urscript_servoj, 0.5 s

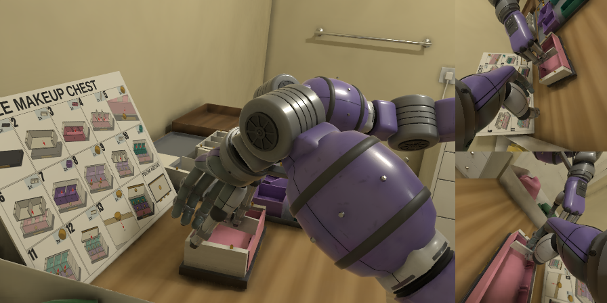R joints 103 6 -54 53 83 -68 -66, 657 70 90, 26 11 -96, -7 99 10, 0, tips 15 38 124, 24 53 125, 6 54 126, -10 42 58. L joints 86 29 -23 82 56 -81 -52, 673 206 128, 39 18 -90, -42 91 0, 36, tips 15 -21 124, 21 -73 125, 4 -72 125, -13 -72 121. Torso joints 331. Base. Camera 500 728 426, 24 -92 -32, -95 -28 9
servoj([1.8035, 0.1113, -0.9465, 0.9204, 1.4515, -1.1850, -1.1439]) # right
rq_move(254) # right
set_thumb([0.015, 0.038, 0.124]) # right
set_index([0.024, 0.053, 0.125]) # right
set_middle([0.006, 0.054, 0.126]) # right
set_ring([-0.010, 0.042, 0.058]) # right
servoj([1.5057, 0.5147, -0.4094, 1.4380, 0.9742, -1.4054, -0.9015]) # left
rq_move(160) # left
set_thumb([0.015, -0.021, 0.124]) # left
set_index([0.021, -0.073, 0.125]) # left
set_middle([0.004, -0.072, 0.125]) # left
set_ring([-0.013, -0.072, 0.121]) # left
set_torso([0.331])
set_base([0.000, 0.000, 0.0000])

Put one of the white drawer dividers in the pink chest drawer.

servoj([1.7985, 0.0973, -0.9435, 0.8831, 1.4518, -1.1724, -1.1759]) # right
rq_move(255) # right
set_thumb([0.016, 0.044, 0.123]) # right
set_index([0.023, 0.049, 0.124]) # right
set_middle([0.006, 0.052, 0.125]) # right
rq_move(159) # left
